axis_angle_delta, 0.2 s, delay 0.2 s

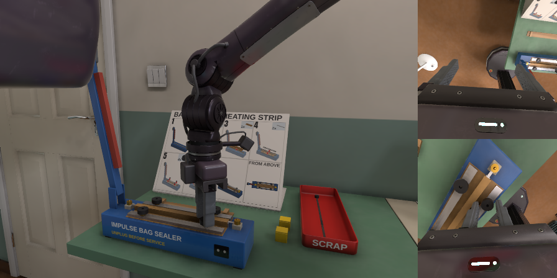R 331 -174 92, 0 -1 -100, -75 -66 0, 32. L 494 289 402, 0 0 -100, 0 -100 0, 110. Base. Camera -130 -349 341, 92 33 -18, 34 -94 0

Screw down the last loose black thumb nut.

right position: 0.1 -0.1 -0.3; rotation: -0.18 0.91 -0.38 0.1; gripper: 2.8
left position: 0.0 0.0 0.0; rotation: 0.39 -0.92 -0.04 0.1
base: 0.0 0.0 0.0
